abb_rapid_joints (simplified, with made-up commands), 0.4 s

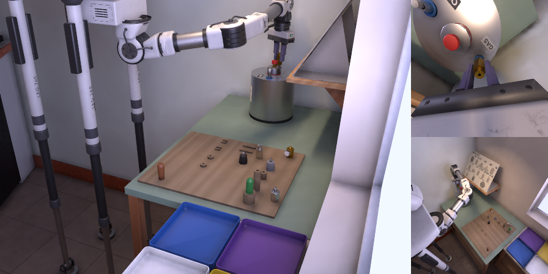R joints -11 99 -84 70 -84 99 -160, 668 449 239, 0 0 -100, -88 48 0, 24. Torso joints 666. Base. Camera 1095 -1257 741, -37 81 -46, 91 41 0
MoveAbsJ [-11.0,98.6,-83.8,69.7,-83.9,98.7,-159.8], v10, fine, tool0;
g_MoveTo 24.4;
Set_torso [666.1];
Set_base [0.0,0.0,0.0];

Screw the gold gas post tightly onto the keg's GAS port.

MoveAbsJ [-11.0,98.3,-84.0,69.9,-84.1,98.5,-159.7], v10, fine, tool0;
g_MoveTo 11.6;
